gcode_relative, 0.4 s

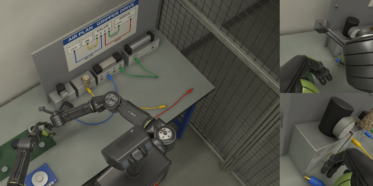R 600 -42 34, 21 2 -98, 38 -92 6, 30, tips 15 24 124, 24 70 125, 6 69 125, -10 41 66, -21 39 60. L 516 89 124, -27 -60 -76, -96 20 19, 30, tips 15 -24 124, 24 -69 125, 6 -69 125, -10 -40 66, -21 -39 60. Base. Camera -228 342 1856, 30 -38 -88, -70 -71 6

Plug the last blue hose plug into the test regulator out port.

T1 G91 G1 X2.1 Y0.2 Z-20.5 A-0.3 B0.3 C-0.3 S30.2
